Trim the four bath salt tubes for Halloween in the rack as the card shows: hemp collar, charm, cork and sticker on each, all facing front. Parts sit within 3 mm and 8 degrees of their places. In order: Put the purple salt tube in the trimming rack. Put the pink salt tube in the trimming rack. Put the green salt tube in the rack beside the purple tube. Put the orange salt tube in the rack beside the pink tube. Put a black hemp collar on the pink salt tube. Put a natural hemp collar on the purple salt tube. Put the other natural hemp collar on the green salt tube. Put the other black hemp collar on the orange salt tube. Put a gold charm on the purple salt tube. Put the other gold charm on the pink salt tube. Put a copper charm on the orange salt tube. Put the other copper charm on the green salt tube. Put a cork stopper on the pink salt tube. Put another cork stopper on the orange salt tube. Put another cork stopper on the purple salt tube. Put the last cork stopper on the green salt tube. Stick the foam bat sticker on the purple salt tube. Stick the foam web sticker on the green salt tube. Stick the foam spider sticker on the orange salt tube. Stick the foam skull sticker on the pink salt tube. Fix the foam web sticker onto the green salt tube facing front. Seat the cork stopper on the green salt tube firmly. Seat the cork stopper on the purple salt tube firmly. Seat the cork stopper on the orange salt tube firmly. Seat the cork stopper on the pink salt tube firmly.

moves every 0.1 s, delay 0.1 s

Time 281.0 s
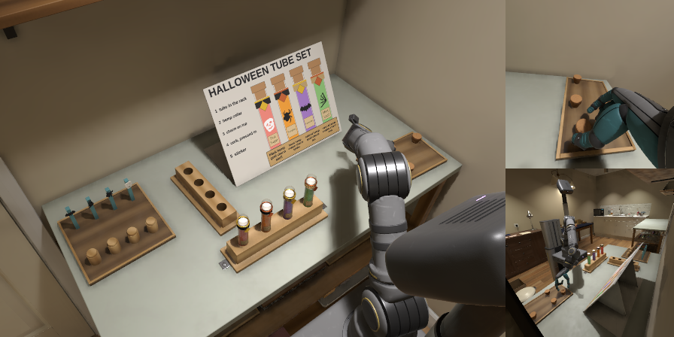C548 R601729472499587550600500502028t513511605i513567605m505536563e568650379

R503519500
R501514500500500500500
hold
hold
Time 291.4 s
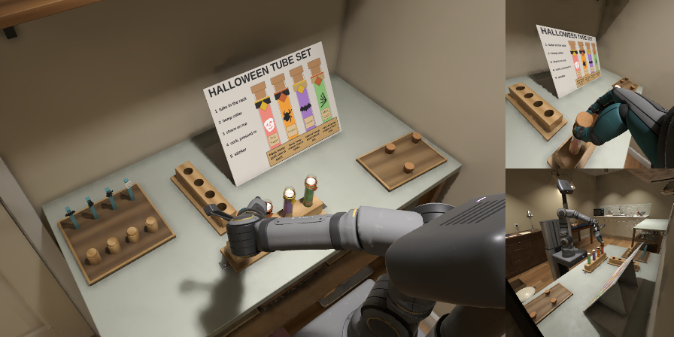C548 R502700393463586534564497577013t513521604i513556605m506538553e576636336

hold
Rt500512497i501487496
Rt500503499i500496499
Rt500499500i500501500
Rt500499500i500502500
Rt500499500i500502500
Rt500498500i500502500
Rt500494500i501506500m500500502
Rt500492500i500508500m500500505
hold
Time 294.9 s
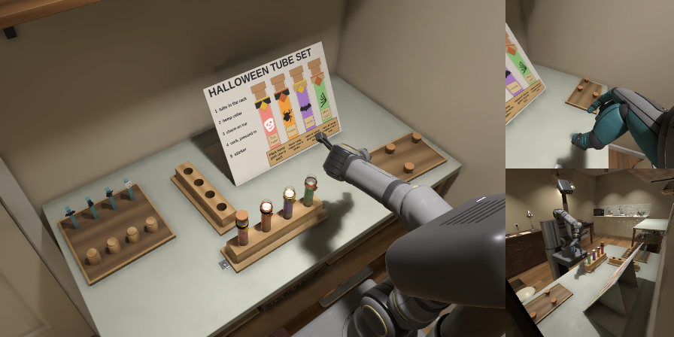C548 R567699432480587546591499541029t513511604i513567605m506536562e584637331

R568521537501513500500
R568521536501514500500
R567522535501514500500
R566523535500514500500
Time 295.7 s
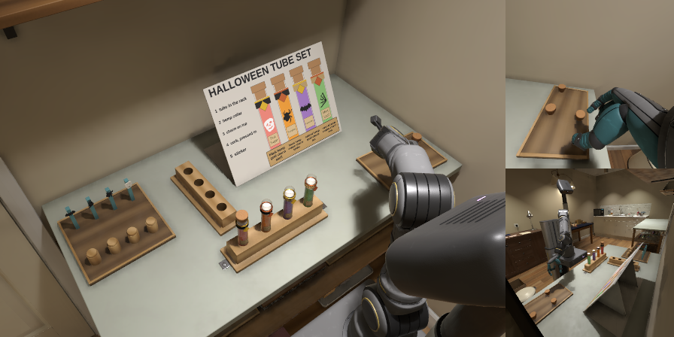C548 R610713455493587549599500513029t512511604i513567605m506536562e575638358

R530535519501509500500
R518525512
hold
hold
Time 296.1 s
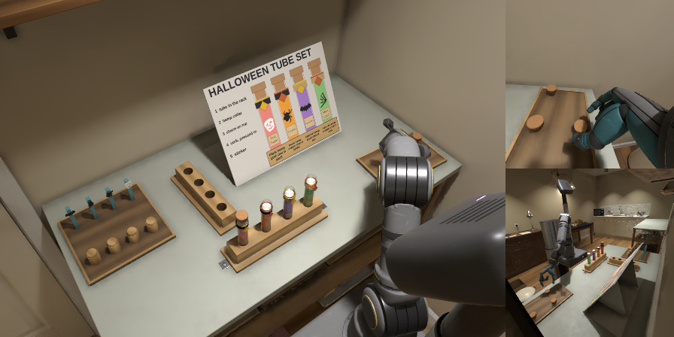C548 R621723461498587550600500503029t512511604i513567605m506536562e574644372

hold
hold
R500502500
R501507501
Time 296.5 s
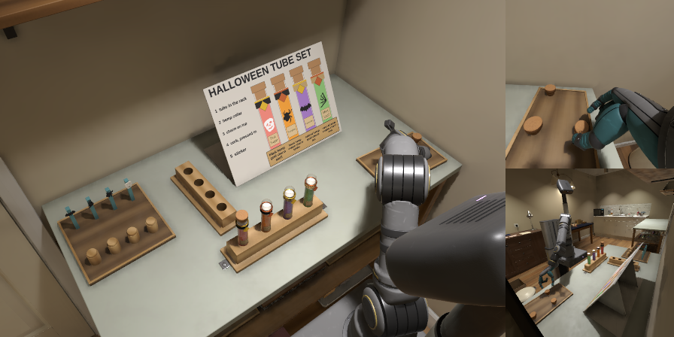C548 R622725463499587550600500502029t512511604i513567605m506536562e574645373

R504514502
R505519503
R505522503
R504522502
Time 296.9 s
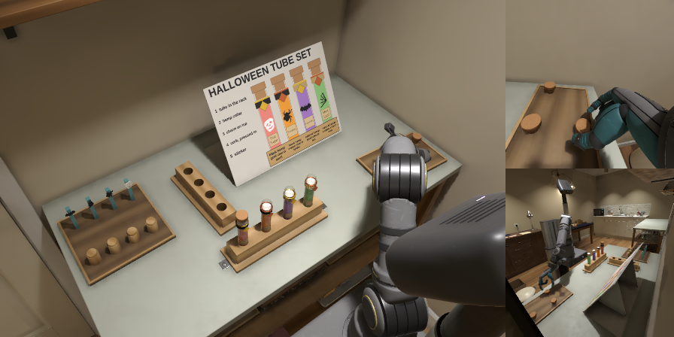C548 R623729463499587550600500502029t512511604i513567605m506536562e574647375

R503521502
R501515501
R501509501
hold
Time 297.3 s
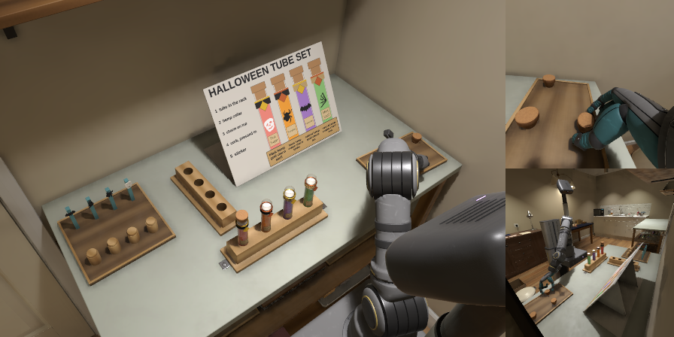C548 R624734463499587550600500502029t512511604i513567605m506536562e572650379

hold
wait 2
R500499499t500505500i500495500
hold
R501498498t500505500i500495500
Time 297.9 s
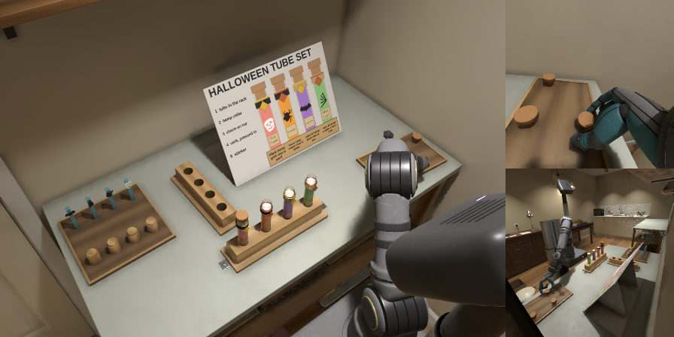C548 R624735464499587550600500502029t512511604i513567605m506536562e572650380

Rt500504500i500495500
Rt500504500i500495500
R500500500i500495500
Rt500504500i500495500
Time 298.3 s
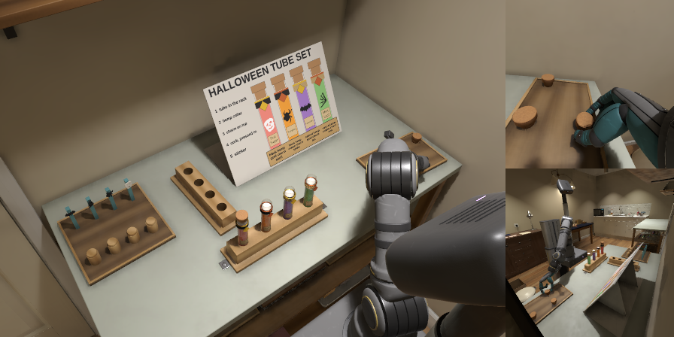C548 R624735463499587550600500502019t513517604i513560605m506536562e572650379

R499499501t500504500i500495500
R499492501t500499500i500499500
R498483501t500505499i501493498
R496473500500499500500t501512497i502487496m500500498
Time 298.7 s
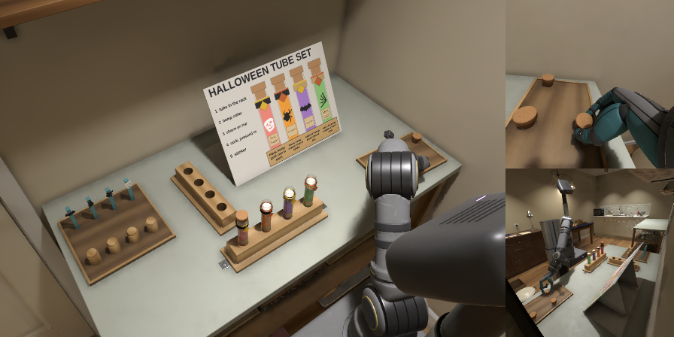C548 R624735463499587550600500502016t513519605i513557606m506536562e572650379

R491467497500498500500t502518495i503483494m500500497
R479463489500495500500i502484495
R465463480500493500500t501518496i502484495m500500497
R454463474500491500500m500500497
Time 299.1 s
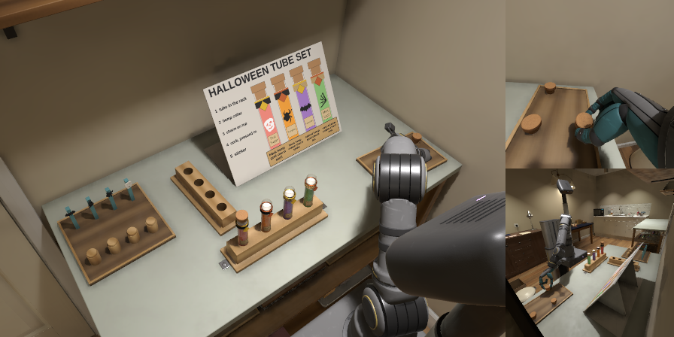C548 R622726462498586550600500504014t513520604i514555605m506536559e574645373

R447465470500491500500
R444467468499490500500i502483494m500500497
R442469466499490500500
R441470465499490500500
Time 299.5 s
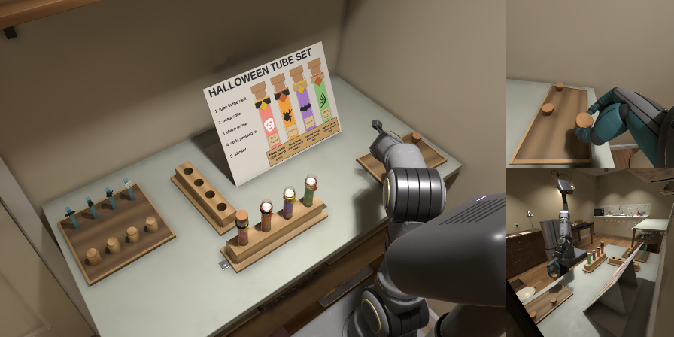C548 R608715454494586550599500513013t512520604i513556605m506536556e574638357

R439472464499490500500t502517495m500500498
R438473464500490500500
R436474464500490500500
R434476465500490500500
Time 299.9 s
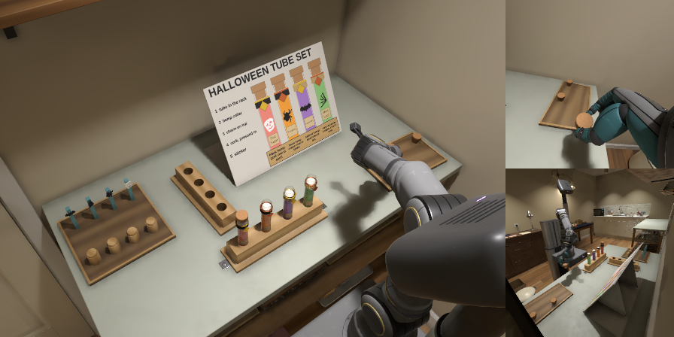C548 R592707445489586549598500522013t512520604i512555605m506537554e579636341

R433477466499491500500m500501499
R433478465499491500500
R434479465499491500500
R435480464499490500500
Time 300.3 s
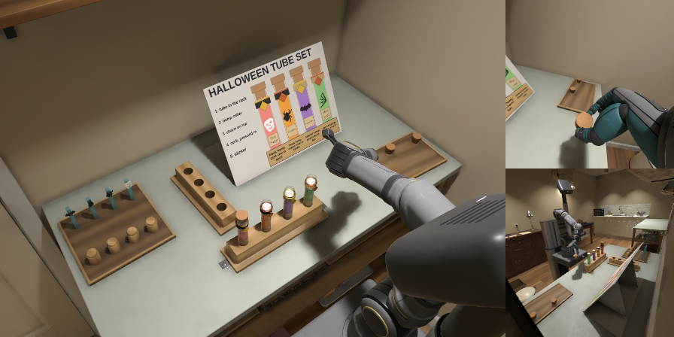C548 R570699433484586548595499532014t513520604i512555605m506537553e584636332

R435482465499490501500
R435484464499490501500
R434485464499490501500
R433487464499490500500
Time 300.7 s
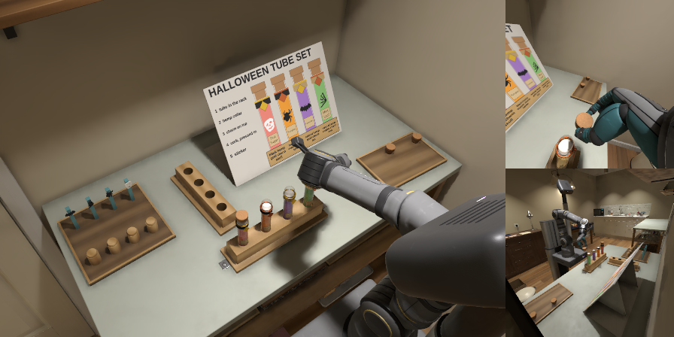C548 R553694423480586546591499540014t513520604i512555605m506537553e586637329

R432490464499490500500
R433496466499490500500
R438502468500490500500
R450512474500492500500
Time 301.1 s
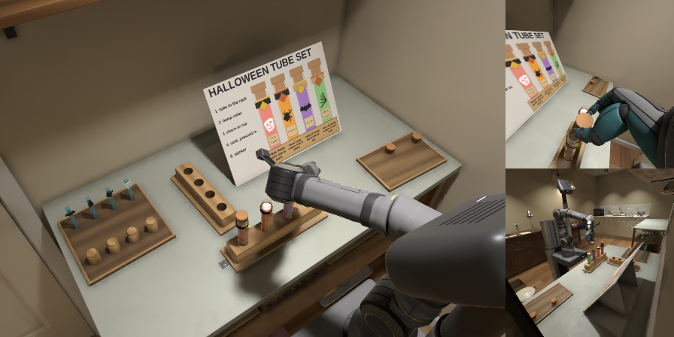C548 R533690412476587544587499549014t513520604i512555605m506537553e583636331

R464519480500493501500
R479518488
hold
hold
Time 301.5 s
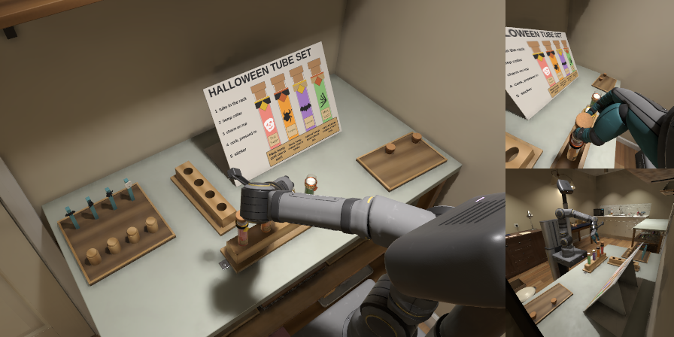C548 R517694403472586542582499557014t513520604i512555605m506538553e579636335

hold
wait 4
R501500502
hold
hold
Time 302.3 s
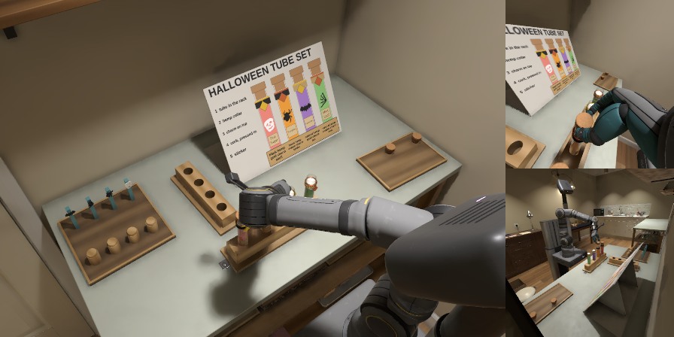C548 R516695402471586541582500558014t513520604i512555605m506537553e578636335

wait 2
R501500502
R502501503
R503502504
R502504504
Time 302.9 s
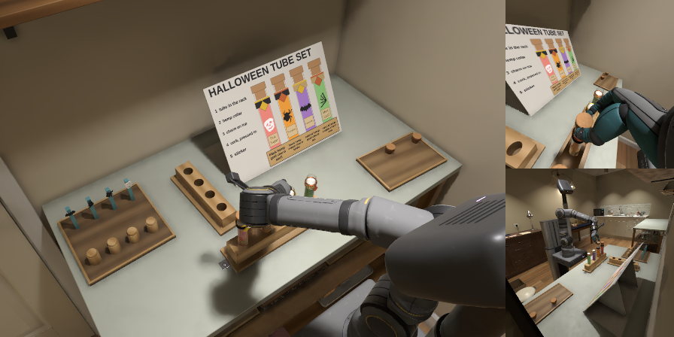C548 R516695403471586541582500558014t513520604i512555605m506538553e578636335

R501505503
R501506502
R501507502
R501507501
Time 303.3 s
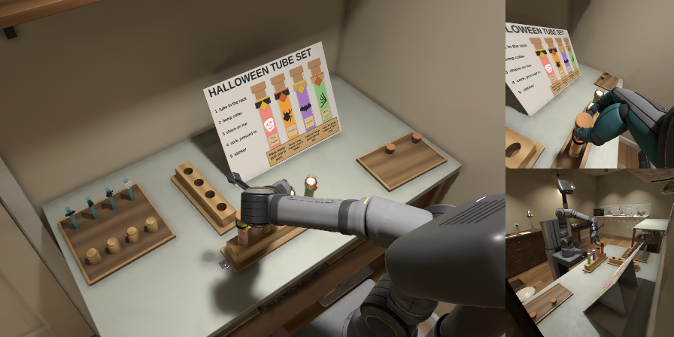C548 R517697404471586541582500558014t513520604i512555605m506537553e578636335

R500507501
R500506501
R500506501
R500507501
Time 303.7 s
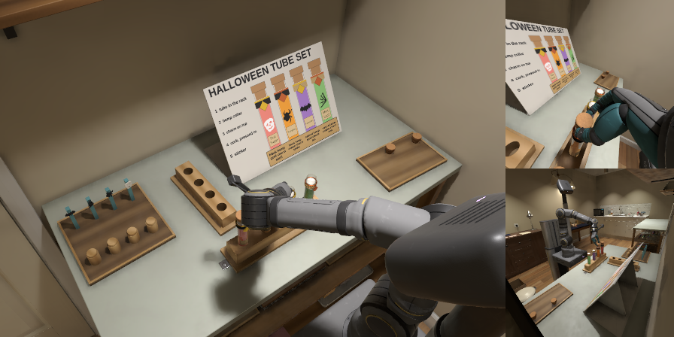C548 R517699404471586541582500558014t513520604i512555605m506537553e578636336

R500506501
hold
hold
hold
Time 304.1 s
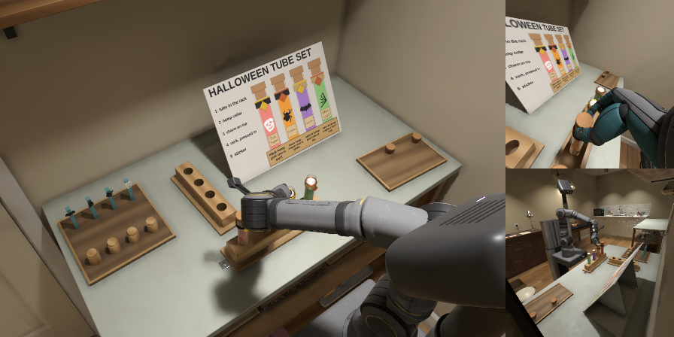C548 R517700404471586541582500558014t513520604i512555605m506538553e577636336

hold
Rt500509498i502492498
Rt499500500i500500501
Rt500499500i500501500
Rt500498500i500501500
Rt500498500i500501499
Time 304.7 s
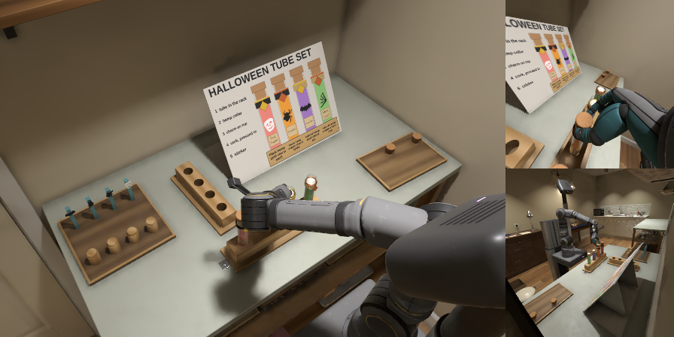C548 R517700404471586541582500558016t513519604i513557606m506538553e577636336

Rt500497500i500502500
R500500501t500492500i500510500m500499504
Rt500493500m500499506
Rt500496500m500498506
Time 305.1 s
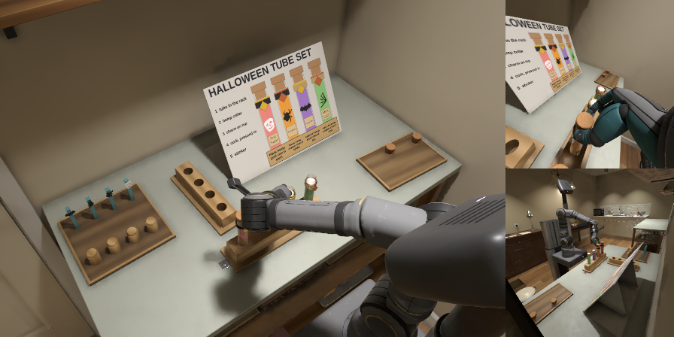C548 R517701404471586541582500558021t513515604i513560605m506537553e577636336

Rm500500505
Rm500500504
hold
hold
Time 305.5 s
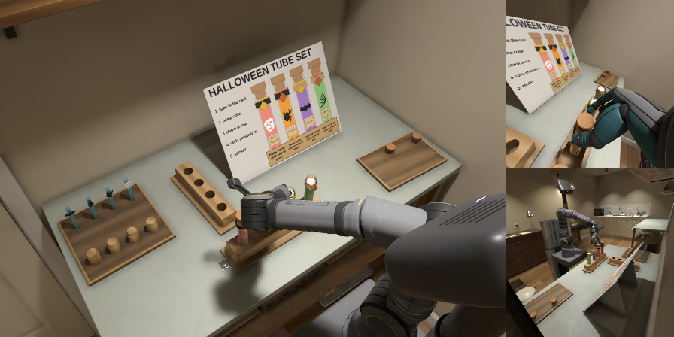C548 R517701404471586541582500558028t513511604i513567605m506536560e577636336

hold
R501494501
R501483501
R508476508500502500500
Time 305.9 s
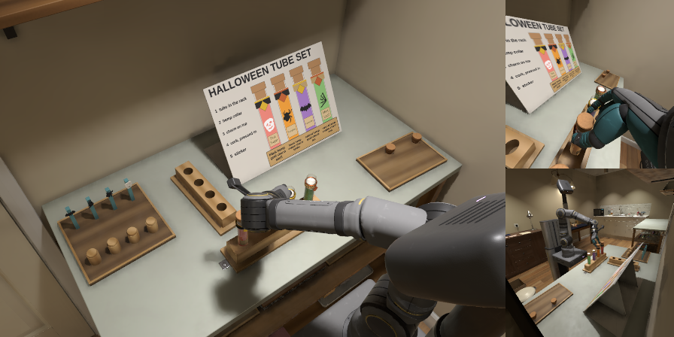C548 R517701404471586541582500558028t513511604i513567605m506536562e577636336

R520476520500504499500
R535484532499507499500
R547492542500508500500m500500501
R554499547500510500500
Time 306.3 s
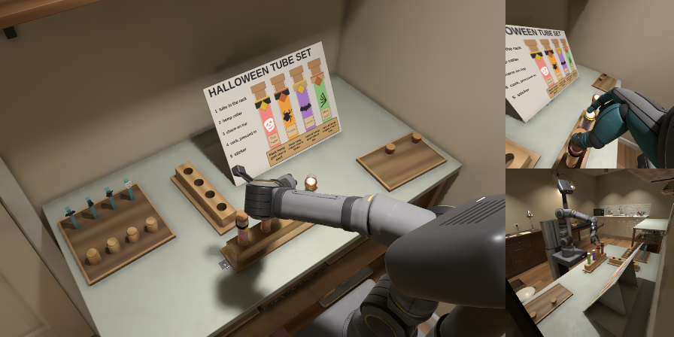C548 R520695406472587542583500556028t513511604i513567605m506536562e579636335

R557505550500510500500
R558509551500510500500
R560512550500510500500
R560514548500510500500
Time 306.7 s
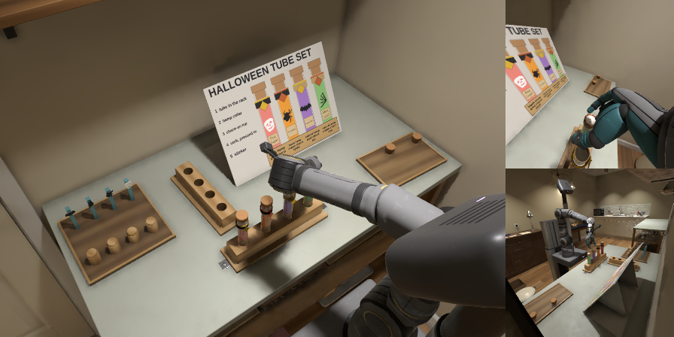C548 R535694420476587544588500548028t513511604i513567605m506536562e580636334

R560514548501510500500
R559515548501510500500
R559516548501510500500
R560518548500510500500
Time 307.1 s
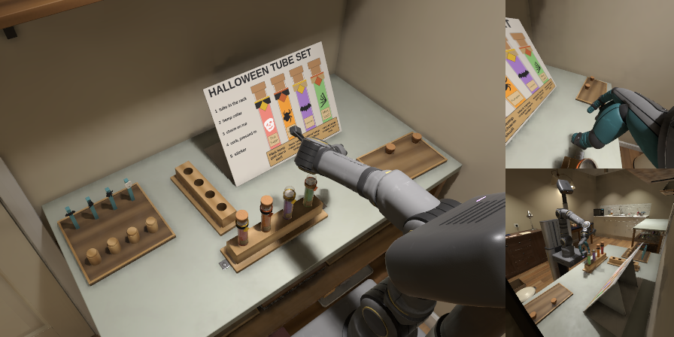C548 R555699437481587546593500537028t513511604i513567605m506536563e578636339

R560519548500510499500
R559519549500510499500
R556519550501510499500
R555519550501510500500
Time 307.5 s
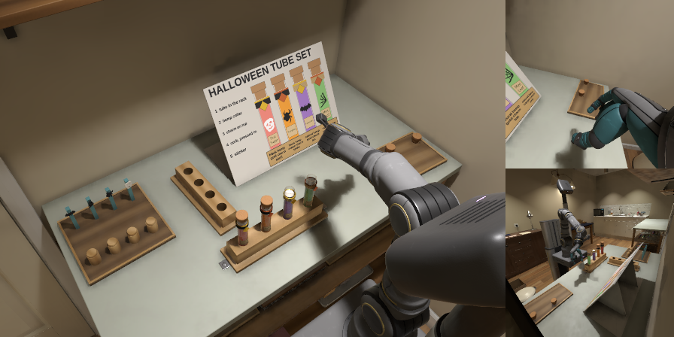C548 R571703449485587547596500529028t513511604i513567605m506536563e574637349

R555520549501510500500
R556522549501511500500e490522553
R556524549501511500500
R555526548501510500500
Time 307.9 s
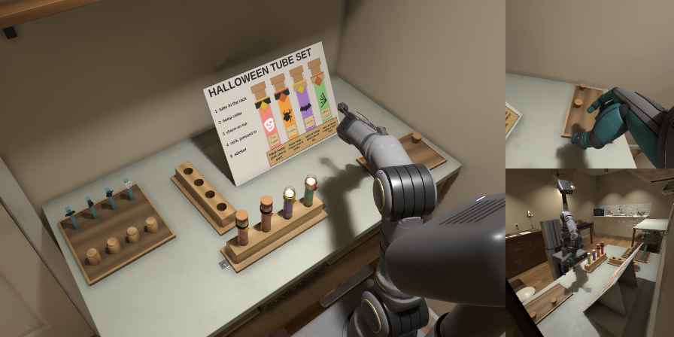C548 R590710466491587549599500517028t513511604i513567605m506536563e571641364

R554528546501509500500
R549530538501508500500
R539531529501507499500
R526526519501506499500
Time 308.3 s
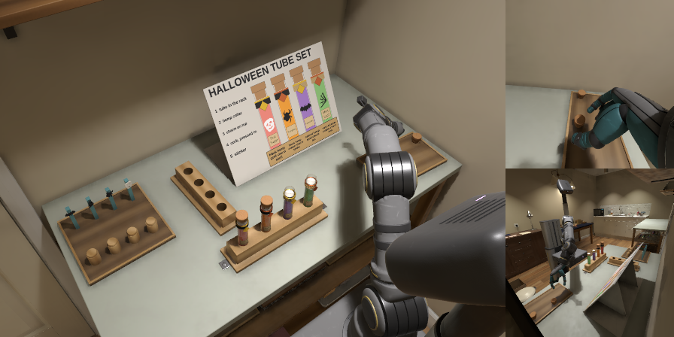C548 R606718480496587549600500507028t513511604i513567605m506536563e571650380

R514517510
hold
hold
hold
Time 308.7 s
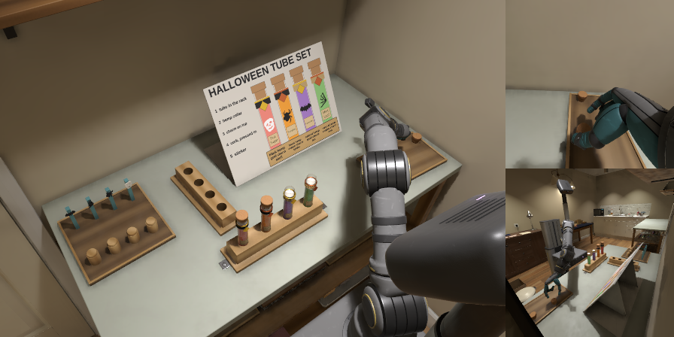C548 R613724484499587550600500502028t513511604i513567605m506536563e572657387

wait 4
R499500499
hold
hold
hold
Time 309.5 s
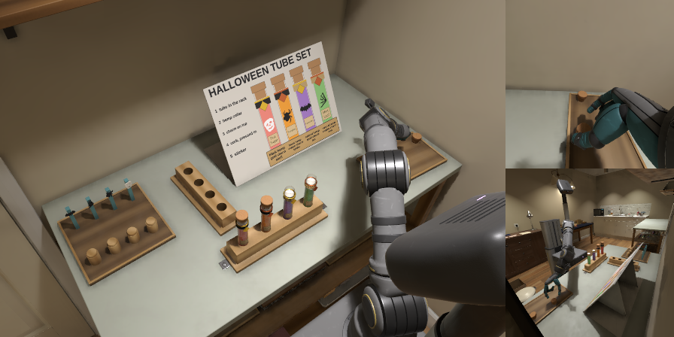C548 R613725484500587550600499502028t513511604i513567605m506536563e572657387

hold
R501504500
R502509499
R503513498
R503516497
R502517497
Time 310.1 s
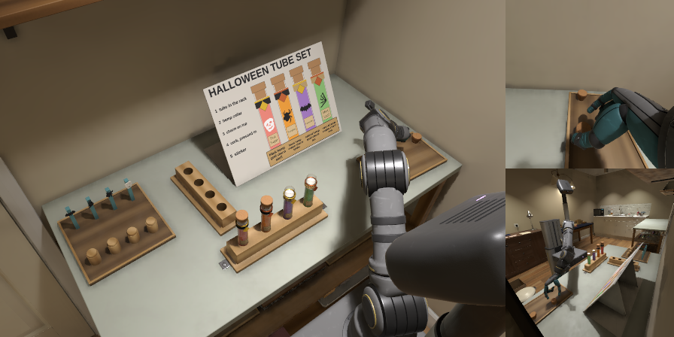C548 R614726484500587550600499502028t513511604i513567605m506536563e572657387

R501518497
R500519499
R500519499
R499514500
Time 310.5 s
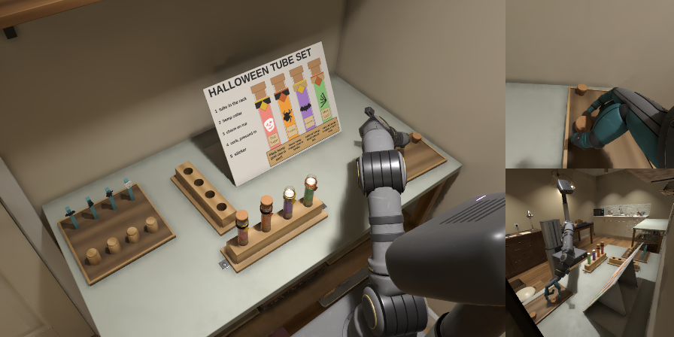C548 R614732483500587550600499502028t513511604i513567605m506536563e571659389

hold
R500503500
R500501500
hold
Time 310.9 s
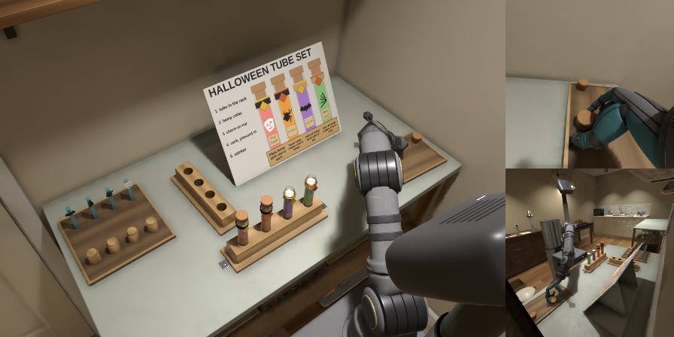C548 R614735483500587550600499502028t513511604i513567605m506536563e570660390

hold
R502499500t500503500i500497500
R503498501t500505500i500495500
R504498501
Rt500505500i500495500
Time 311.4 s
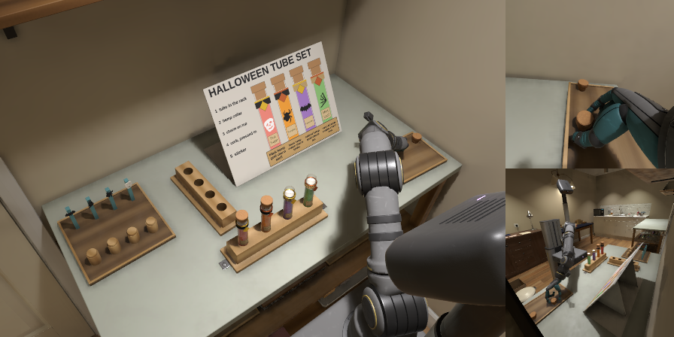C548 R614735483500587550600499502024t513514604i513564605m506536563e570660390

Rt500504500i500495500
Rt499504500i500495500
Rt499504500i500495500
R500498500t500504500i500495500
